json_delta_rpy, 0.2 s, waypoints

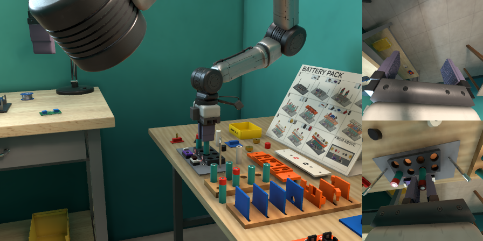R 234 -243 89, 0 0 -100, -51 86 0, 17. L 442 193 394, 0 0 -100, 0 100 0, 94. Base. Camera 56 836 439, 22 -94 -26, -97 -23 -1

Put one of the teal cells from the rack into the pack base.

{"right": {"position": {"x": -0.9, "y": -0.4, "z": -6.0}, "grip": 0.09}}
